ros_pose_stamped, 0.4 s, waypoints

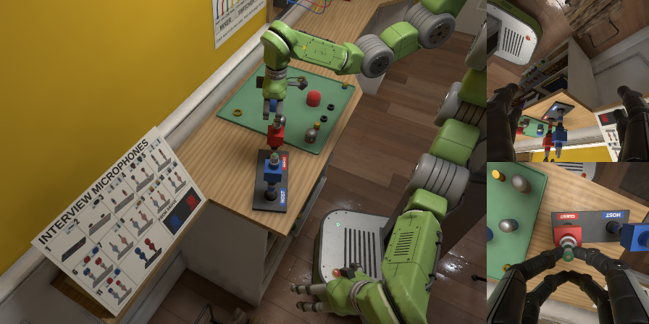R 503 21 230, 0 0 -100, -8 100 0, 8, tips 19 -11 146, 18 13 146, -18 5 145, -18 -5 145. L 304 503 181, 26 -43 -87, 85 52 0, 126, tips 18 74 147, 18 -74 147, -18 -74 147, -18 74 147. Base. Camera 435 830 946, 12 -64 -76, -98 -20 0
right_pose: {position: {x: 0.5028, y: 0.0210, z: 0.2301}, orientation: {x: 0.042, y: -0.999, z: 0.000, w: 0.000}}
right_gripper: {position: 0.0076}
right_thumb: {thumb_x: 0.0189, thumb_y: -0.0108, thumb_z: 0.1463}
right_index: {index_x: 0.0184, index_y: 0.0128, index_z: 0.1463}
right_middle: {middle_x: -0.0184, middle_y: 0.0051, middle_z: 0.1450}
right_ring: {ring_x: -0.0184, ring_y: -0.0054, ring_z: 0.1451}
left_pose: {position: {x: 0.3039, y: 0.5029, z: 0.1811}, orientation: {x: 0.471, y: 0.843, z: -0.126, w: 0.227}}
left_gripper: {position: 0.1261}
left_thumb: {thumb_x: 0.0184, thumb_y: 0.0740, thumb_z: 0.1466}
left_index: {index_x: 0.0184, index_y: -0.0741, index_z: 0.1465}
left_middle: {middle_x: -0.0184, middle_y: -0.0741, middle_z: 0.1465}
left_ring: {ring_x: -0.0184, ring_y: 0.0741, ring_z: 0.1465}
base: {forward: 0.0000, left: 0.0000, turn_left: 0.000}

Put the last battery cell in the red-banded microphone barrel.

right_pose: {position: {x: 0.5024, y: 0.0217, z: 0.2248}, orientation: {x: 0.039, y: -0.999, z: 0.002, w: 0.001}}
right_gripper: {position: 0.0000}
right_thumb: {thumb_x: 0.0189, thumb_y: 0.0046, thumb_z: 0.1393}
right_index: {index_x: 0.0184, index_y: -0.0102, index_z: 0.1353}
right_middle: {middle_x: -0.0184, middle_y: -0.0136, middle_z: 0.1352}
right_ring: {ring_x: -0.0184, ring_y: 0.0135, ring_z: 0.1352}
left_pose: {position: {x: 0.3041, y: 0.5031, z: 0.1809}, orientation: {x: 0.477, y: 0.840, z: -0.125, w: 0.228}}
base: {forward: 0.0001, left: 0.0001, turn_left: 0.000}
